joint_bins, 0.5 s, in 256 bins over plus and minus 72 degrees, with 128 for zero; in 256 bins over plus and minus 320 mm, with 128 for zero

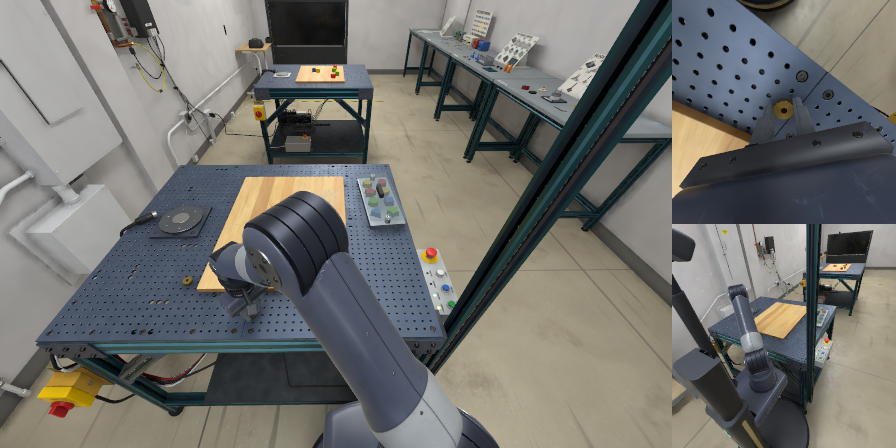R joints -50 50 78 0 52 -1, 386 388 18, 0 0 -100, -77 63 0, 27. Torso joints 480. Base. Head 0 43. Camera 24 155 691, 73 0 -68, 0 -100 0

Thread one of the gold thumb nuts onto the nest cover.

128 128 128 128 128 128 0 144 128 128 128 128 128
